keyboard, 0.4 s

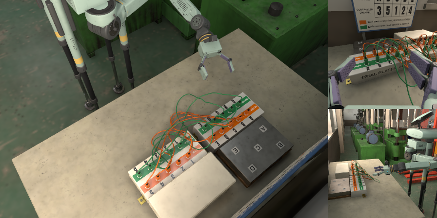R 236 840 679, 27 23 -93, -96 0 -28, 107. Base. Camera 1009, 1 86 52, 100 -1 0

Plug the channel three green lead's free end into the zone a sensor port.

> a25 r30 w5 e8 z13
